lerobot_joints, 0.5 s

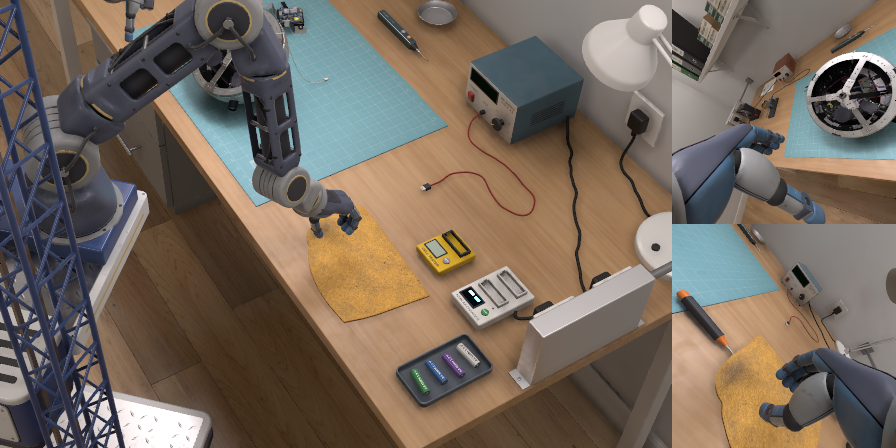R joints 62 45 -16 130 136 39 -159, 368 -540 818, 0 0 -100, 70 -71 0, 34, tips 12 16 104, 18 62 105, 3 62 105, -10 63 102. L joints -26 21 9 121 -76 23 102, 632 -94 992, 0 0 -100, -100 0 0, 81, tips 13 10 103, 18 -89 104, 3 -89 105, -11 -90 102. Torso joints 545. Camera -909 -828 2313, 65 14 -75, 24 -97 2
{"right_j1.pos": 62.1, "right_j2.pos": 45.2, "right_j3.pos": -16.0, "right_j4.pos": 129.9, "right_j5.pos": 136.3, "right_j6.pos": 38.9, "right_j7.pos": -159.4, "right_grip.pos": 42, "right_thumb_x.pos": 12.3, "right_thumb_y.pos": 16.0, "right_thumb_z.pos": 103.9, "right_index_x.pos": 17.6, "right_index_y.pos": 62.2, "right_index_z.pos": 105.0, "right_middle_x.pos": 2.8, "right_middle_y.pos": 62.0, "right_middle_z.pos": 104.8, "right_ring_x.pos": -10.3, "right_ring_y.pos": 63.0, "right_ring_z.pos": 102.3, "left_j1.pos": -26.2, "left_j2.pos": 21.0, "left_j3.pos": 8.7, "left_j4.pos": 120.8, "left_j5.pos": -76.1, "left_j6.pos": 23.3, "left_j7.pos": 101.8, "left_grip.pos": 100, "left_thumb_x.pos": 12.6, "left_thumb_y.pos": 10.3, "left_thumb_z.pos": 103.3, "left_index_x.pos": 17.8, "left_index_y.pos": -89.0, "left_index_z.pos": 104.3, "left_middle_x.pos": 3.4, "left_middle_y.pos": -89.5, "left_middle_z.pos": 105.3, "left_ring_x.pos": -10.6, "left_ring_y.pos": -90.1, "left_ring_z.pos": 102.1, "t1.pos": 544.9}

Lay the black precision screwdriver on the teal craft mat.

{"right_j1.pos": 30.8, "right_j2.pos": 48.4, "right_j3.pos": -30.3, "right_j4.pos": 136.4, "right_j5.pos": 148.6, "right_j6.pos": 45.3, "right_j7.pos": -148.3, "right_grip.pos": 42, "right_thumb_x.pos": 12.4, "right_thumb_y.pos": 16.5, "right_thumb_z.pos": 103.9, "right_index_x.pos": 17.6, "right_index_y.pos": 62.3, "right_index_z.pos": 105.0, "right_middle_x.pos": 2.9, "right_middle_y.pos": 61.9, "right_middle_z.pos": 104.8, "right_ring_x.pos": -10.3, "right_ring_y.pos": 63.1, "right_ring_z.pos": 102.2, "left_j1.pos": -26.3, "left_j2.pos": 21.0, "left_j3.pos": 8.7, "left_j4.pos": 120.9, "left_j5.pos": -76.1, "left_j6.pos": 23.2, "left_j7.pos": 101.9, "left_grip.pos": 100, "left_thumb_x.pos": 12.6, "left_thumb_y.pos": 10.3, "left_thumb_z.pos": 103.3, "left_index_x.pos": 17.8, "left_index_y.pos": -89.0, "left_index_z.pos": 104.3, "left_middle_x.pos": 3.4, "left_middle_y.pos": -89.5, "left_middle_z.pos": 105.3, "left_ring_x.pos": -10.6, "left_ring_y.pos": -90.1, "left_ring_z.pos": 102.1, "t1.pos": 545.2}
